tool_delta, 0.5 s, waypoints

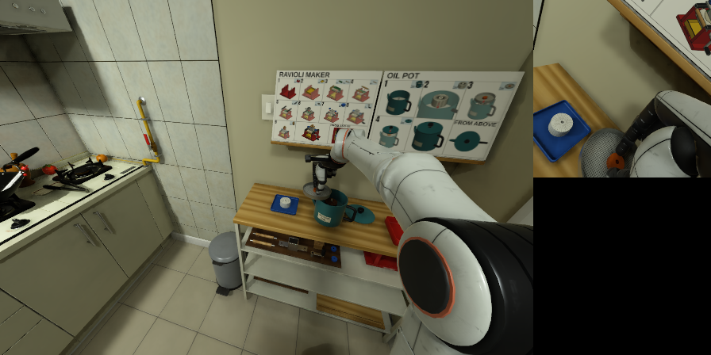R 220 444 631, 0 100 3, -1 -3 100, 9, tips 21 45 177, 22 88 178, 9 64 89, -14 61 79, -31 59 72. Camera 1419, 0 53 85, 100 0 0

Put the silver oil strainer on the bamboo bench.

R676518565500500507491t500511497i502489497m500500500r500500500l501500500
